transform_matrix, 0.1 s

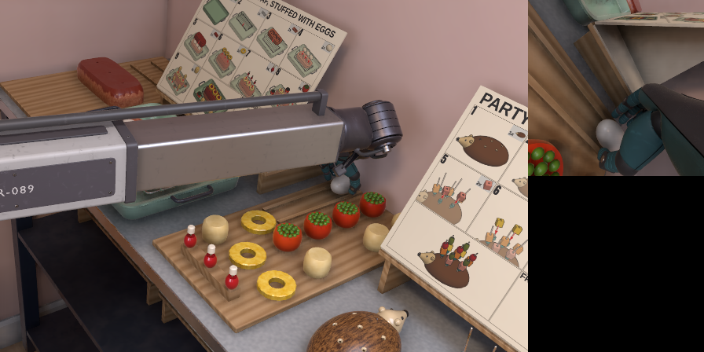R 897 42 40, 37 3 -93, -10 100 0, 50, tips 15 15 122, 21 80 123, 4 80 123, -12 81 120, -27 82 106. Base. Camera 82 -802 731, 51 69 -52, 84 -53 12
matrix: -0.922 -0.096 0.375 0.897 -0.090 0.995 0.033 0.042 -0.376 -0.003 -0.926 0.040; gripper: 0.050; thumb: 0.015 0.015 0.122; index: 0.021 0.080 0.123; middle: 0.004 0.080 0.123; ring: -0.012 0.081 0.120; little: -0.027 0.082 0.106
base: 0.000 0.000 0.000

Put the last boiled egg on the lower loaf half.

matrix: -0.922 -0.096 0.375 0.898 -0.090 0.995 0.033 0.040 -0.376 -0.003 -0.926 0.040; middle: 0.004 0.079 0.123; ring: -0.012 0.080 0.120; little: -0.027 0.082 0.107
